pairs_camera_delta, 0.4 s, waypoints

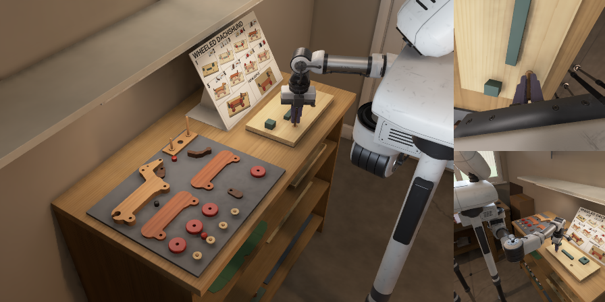R 236 -110 1533, 1 77 64, 100 3 -5, 7. Base. Camera 956, -1 -77 -64

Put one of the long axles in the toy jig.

position x=+0 y=+0 z=+0 rotation rx=-0.1 ry=-0.3 rz=-0.5 grip=+18 | base forward=+0 left=+0 turn_left=+0.0
